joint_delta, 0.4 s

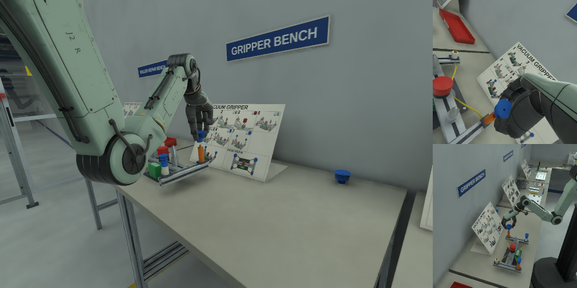R joints 4 9 120 2 -92 -2, 593 -12 1028, 0 0 -100, 100 -3 0, 36, tips 20 27 148, 32 82 150, 8 82 150, -13 51 67. Torso joints 756. Base. Camera -126 -319 1193, 92 31 -26, 30 -95 -7

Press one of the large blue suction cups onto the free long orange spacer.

R500493486500521499485t503524494i498488497m500489496r500500500 B500500500
